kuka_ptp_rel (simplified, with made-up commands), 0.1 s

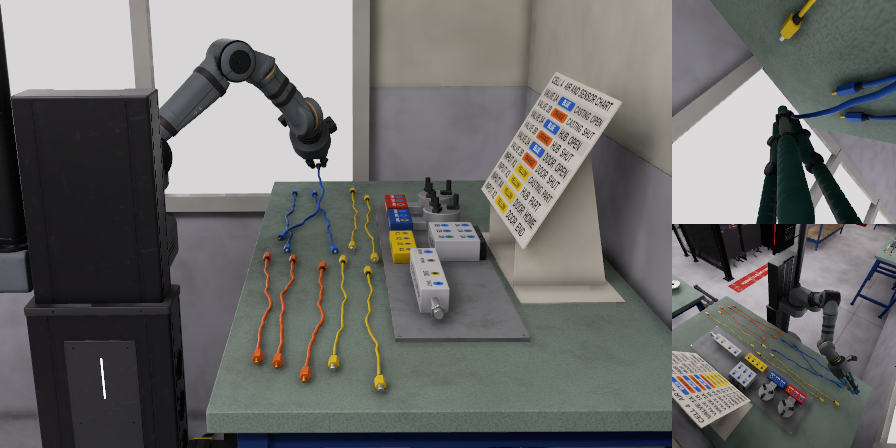R joints 6 51 43 93 78 46 -53, 684 -385 941, 83 -9 -56, -56 -7 -82, 19. Torso joints 684. Base. Camera -1540 -414 1444, 96 -1 -29, -1 -100 -1

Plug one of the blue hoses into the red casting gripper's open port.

PTP_REL {A1 2.84, A2 -2.69, A3 -1.35, A4 -1.21, A5 -6.75, A6 0.53, A7 3.17}
GRIP(0.0)
